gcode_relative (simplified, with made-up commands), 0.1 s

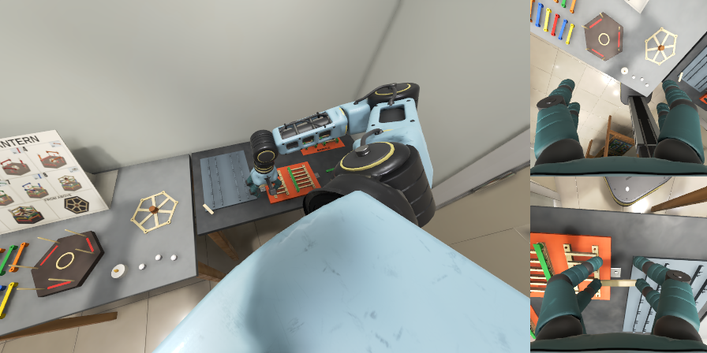R 323 -282 866, 0 0 -100, 45 89 0, 38, tips 19 -28 130, 19 26 130, -19 32 131, -19 -33 131. L 533 249 1180, 0 0 -100, 0 -100 0, 112, tips 19 66 131, 19 -66 131, -19 -66 131, -19 66 131. Base. Head -47 57. Camera 102 -52 1431, 38 -40 -84, -73 -69 0

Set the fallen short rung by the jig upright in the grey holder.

T1 G91 G1 X8.9 Y-3.5 Z0.2 A-0.2 B0.1 C7.5 S38.0
